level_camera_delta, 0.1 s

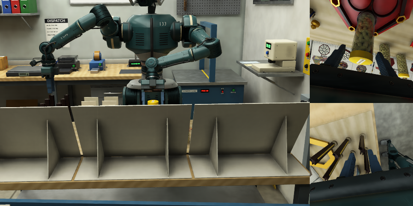R -519 397 1637, 0 100 -1, -1 1 100, 32. L -14 451 1535, 0 82 -58, 100 0 1, 76. Base. Camera 597, 0 28 96, 100 1 0

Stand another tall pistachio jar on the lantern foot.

R500500500 L500498500500500500500 B500500500
